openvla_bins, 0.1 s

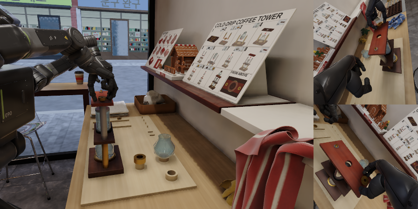R -203 -28 782, -2 97 26, 80 -14 58, 39, tips 15 19 124, 24 73 126, 6 72 125, -10 41 61, -22 40 55. L -273 -103 1037, -2 96 27, -81 -17 56, 11, tips 17 -28 107, 17 -65 108, 7 -43 74, -10 -40 66, -22 -39 59. Base. Camera 1281, 2 -96 -27

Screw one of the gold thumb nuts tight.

128 128 128 129 93 117 100 128 128 128 128 128 128 128 128 128 128 128 130 128 128 128 128 128 128 128 128 128 30 128 128 128 128 128 128 128 128 128 128 128 128 128 128 128 128 128 128
